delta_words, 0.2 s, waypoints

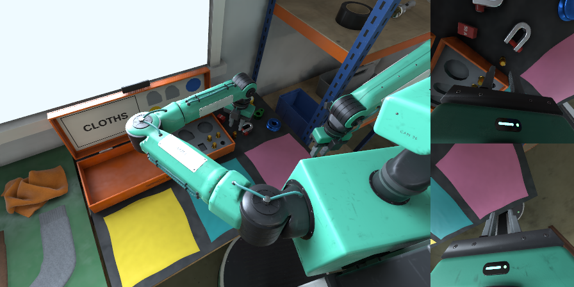R 405 675 478, 0 100 0, 98 0 19, 27. L 133 754 663, 0 100 0, 88 0 -47, 32. Base. Camera 842, 5 80 60, 100 -6 0

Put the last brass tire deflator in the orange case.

R right 0 L right 2 down 2 cw 1
